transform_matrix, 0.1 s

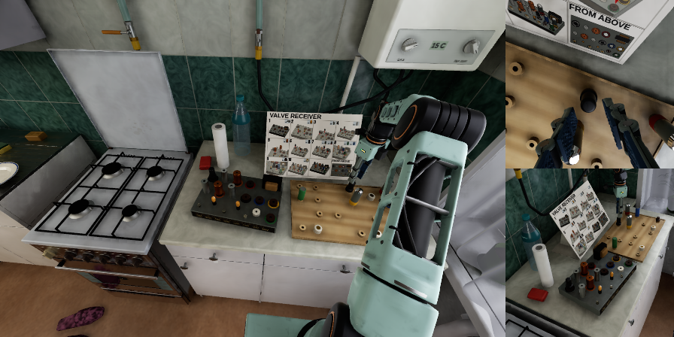R 628 -227 108, 0 1 -100, 58 -81 -1, 41. Base. Camera 2 143 713, 72 7 -69, 10 -100 0
matrix: 0.812 0.583 -0.002 0.628 0.583 -0.812 0.008 -0.227 0.003 -0.007 -1.000 0.108; gripper: 0.041
base: 0.000 0.000 0.000

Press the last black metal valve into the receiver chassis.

matrix: 0.812 0.584 0.000 0.628 0.584 -0.812 0.004 -0.227 0.002 -0.003 -1.000 0.109
